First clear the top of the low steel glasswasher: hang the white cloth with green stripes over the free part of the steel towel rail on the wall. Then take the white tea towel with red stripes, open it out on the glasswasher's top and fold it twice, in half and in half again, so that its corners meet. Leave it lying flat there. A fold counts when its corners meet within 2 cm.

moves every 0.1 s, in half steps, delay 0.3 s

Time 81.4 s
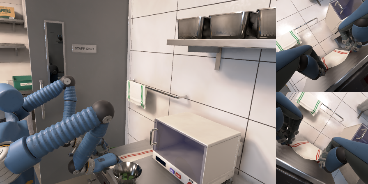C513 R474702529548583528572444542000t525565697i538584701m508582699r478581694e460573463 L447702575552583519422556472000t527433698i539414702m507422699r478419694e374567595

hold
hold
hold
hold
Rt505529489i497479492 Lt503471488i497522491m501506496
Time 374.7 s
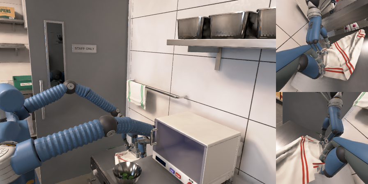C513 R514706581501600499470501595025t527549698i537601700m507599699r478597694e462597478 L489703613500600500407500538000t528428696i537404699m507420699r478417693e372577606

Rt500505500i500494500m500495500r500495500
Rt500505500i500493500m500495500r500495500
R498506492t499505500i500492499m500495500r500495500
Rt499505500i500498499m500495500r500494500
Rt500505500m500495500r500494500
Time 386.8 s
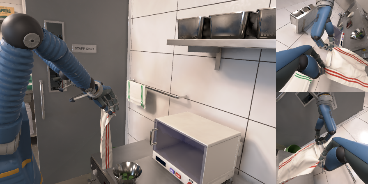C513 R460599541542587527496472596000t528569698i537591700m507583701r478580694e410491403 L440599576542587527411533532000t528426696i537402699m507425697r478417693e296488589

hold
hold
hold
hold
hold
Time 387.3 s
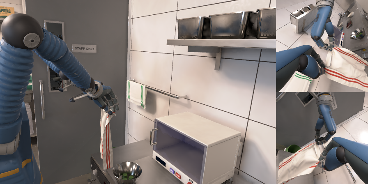C513 R460599541542587527496472596000t528569698i537591700m507583701r478580694e410491403 L440599576542587527411533532000t528426696i537402699m507425697r478417693e296488589

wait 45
R500504498 L498502502
R502514502 L498508502
R505532505 L499518504
R510546508 L499528504
R515556511 L506538509
R522558516 L513542514
R533558524 L529546523
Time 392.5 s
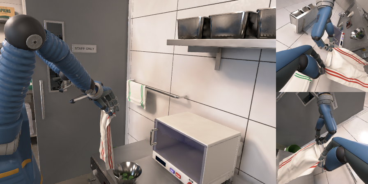C513 R460603541542587527496472596000t528569698i537591700m507583701r478580694e416493404 L440601576542587527411533532000t528426696i537402699m507425697r478417693e298489591

R545558530 L543550530
R558558535 L557554540
R567558540e596568540 L566558546
R572558545 L571560549
R574560546 L575560550e585574567
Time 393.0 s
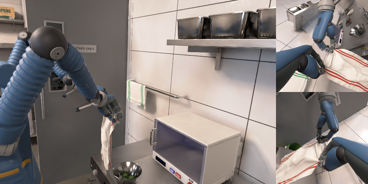C513 R467616547543587526496473596000t528569698i537591700m507583701r478580694e432501412 L446612581542587527411533532000t528426696i537402699m507425697r478417693e310496601

R577560548 L578560552
R579562549504500499500 L580562555
R579562549 L580564555
R579564548 L580566553
R576566546 L578568552
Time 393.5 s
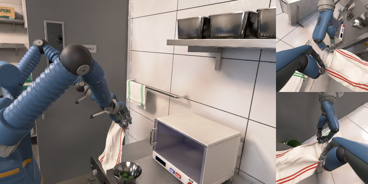C513 R484631558542587525496474596000t528569698i537591700m507583701r478580694e449515423 L464626592541587527411532531000t528426696i537402699m507425697r478417693e328509612

R574570544 L573570551499500496500
R572572545 L571574549
R570574545502500500500 L571576549499498496500
R570576543 L571578549e564614536
R570576543502502500500 L571576547500500498500e562618533
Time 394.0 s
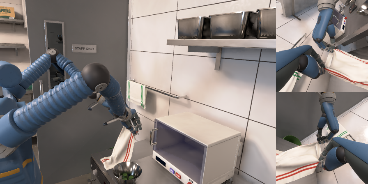C513 R502646569541587526496473596000t528569698i537591700m507583701r478580694e461532434 L482643604540588527410531532000t528426696i537402699m507425697r478417693e344527619

R567576540 L566578546500500498500e556618527
R563576538502502500500 L562578543
R558576535 L559580541499498496500
R556576534502500500500 L557578540500500498500
R553576532502500500500 L556580538500500498500
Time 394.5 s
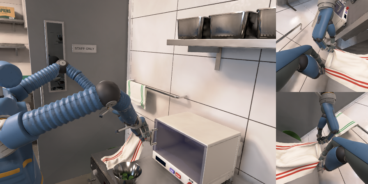C513 R518664579540588525497475597000t528569698i537591700m507583701r478580694e469551446 L499661614538589526410530531000t528426696i537402699m507425697r478417693e357547623

R553576532502502502500 L554578536500500498500
R549570529 L547574533498498498500
R542564524502502500500 L540566529
R530554518502502500500 L531558522500498498500
R525548513500502500500 L524552518500498498500
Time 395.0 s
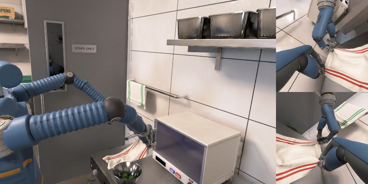C513 R531683587538590524497476597000t528569698i537591700m507583701r478580694e472572456 L512680623537590524409529531000t528426696i537402699m507425697r478417693e368569622

R521544512500502500500 L522550516
R521542512500500500500 L522548516500500500500
R518542511500500502500 L519548515498500500500
R518538511 L519544513
R516530507500502500500 L512534510500498500500
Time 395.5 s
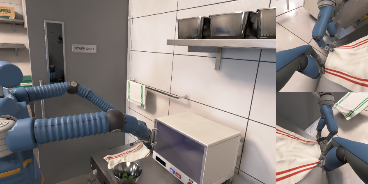C513 R538695592536591523498477597000t528569698i537591700m507583701r478580694e472586463 L519694628535591523409528530000t528426696i537402699m507425697r478417693e373585619

R509518504 L507522507
R502506502 L503508504
R500500498
hold
hold
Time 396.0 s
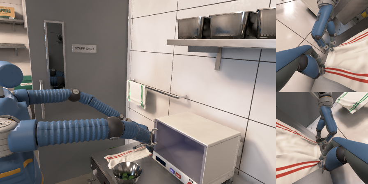C513 R541703594534592522498477597000t528569698i537591700m507583701r478580694e470595467 L523703630533592522408526530000t528426696i537402699m507425697r478417693e377596615

hold
hold
hold
hold
hold
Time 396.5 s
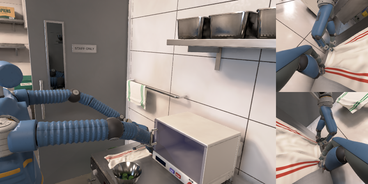C513 R542704594535591522498477597000t528569698i537592700m507583701r478580694e470596467 L524703630534591522408527530000t528426696i537402699m507425697r478417693e376596616

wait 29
Rt502529488r500501500 Lt501478490
Rt501518492i499489495m500496496r500506500 Lt500489494i500512496m500496500r500495501
Rt500496498i500501498m500509498r500515501 Lt499511501i500503499m500487502r500488500
Rt499480500i500509500m500512498r501512500 Lt498522502i500497500m499478504r501490499
Rt499477501i500510501m501516500r500515500 Lt497527504i499495501m500482503r500489499
Rm500512501 Lt499519502m500486501r500491500
Rt500494501 Lt500507500i500498500
Lm500495500
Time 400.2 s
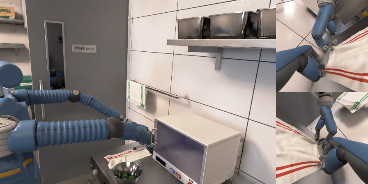C513 R542704594535591522498477597018t527553697i537599699m507595698r479596694e470595467 L523703631534591522408527530016t527445698i537400699m507406700r478404693e376596616

Rt500501500
Ri500499500
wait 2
R497494496 L496496499
hold
L496498499
R497496496 L496498499
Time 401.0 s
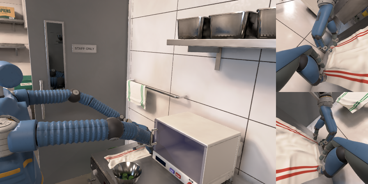C513 R542704594535591522498477597028t527548698i537601700m507602699r478602694e470595467 L523703631534591522408527529028t527452698i537398699m507398700r478398693e376596616

hold
L494496501
R497496496
R497490496 L494492501
R497484495 L494486499
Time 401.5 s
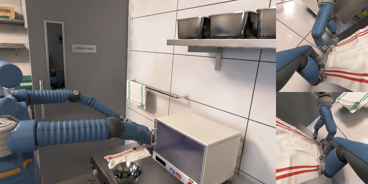C513 R542703594535591522498477597028t527548698i537601700m507602699r478602694e470595467 L523704631534591522408527530028t527452698i537398699m507398700r478398693e376596616

R497470495 L493472497
R495460493500502502500t500503500i500496500m500496500r500495500 L489458498t500497500i500503500m500504500r500503500
R494452489503506504500t500510500i500495500m500490500 L487450498496496499500t500490500i500510500m500505500r500510500
R491452485504510507500i500495500m500495500r500495500 L482450500492492500500m500505500r500504500
R490460482506516511500t500504500i500495500m500495500r500494500 L477460498487488498500t500497500i500505500m500505500r500504500
